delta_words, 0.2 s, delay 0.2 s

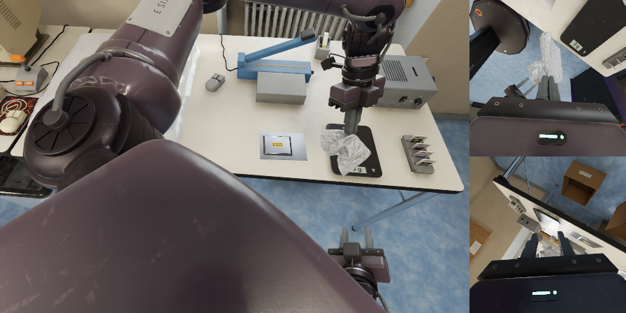R 303 586 111, 42 48 77, -81 58 8, 40. L 287 453 336, 18 91 -38, 91 0 42, 1. Camera 1455, 0 87 49, 100 0 0

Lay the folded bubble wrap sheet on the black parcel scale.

R left 7 up 5 away 7 tipaway 5 ccw 9 tipright 14 L right 0 tipaway 0 close 1
